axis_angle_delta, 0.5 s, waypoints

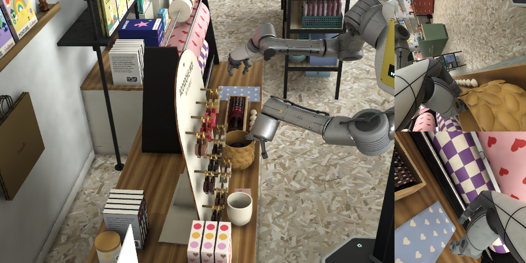R 131 -792 108, -20 -31 -93, 84 -54 0, 24, tips 14 22 134, 16 79 136, 7 47 80, -11 44 71. L 406 -418 93, 12 -81 -58, 98 2 17, 0, tips 17 -39 134, 18 -55 135, 7 -49 68, -12 -47 60. Camera 1416 676 1140, -48 -67 -56, -79 61 -6

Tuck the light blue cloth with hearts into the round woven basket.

right position: 0.0 0.0 -5.3; gripper: 5.2; thumb: -0.3 -1.8 0.0; index: 0.0 1.9 0.0; middle: 0.0 0.0 -0.1; ring: 0.0 0.0 0.0
left position: 0.0 0.0 0.0; rotation: -0.07 -1.00 -0.03 0.1; gripper: 0.1; thumb: 0.0 -1.3 -0.4; index: 0.1 0.9 -0.3; middle: 0.0 0.0 0.0; ring: 0.0 0.0 0.0
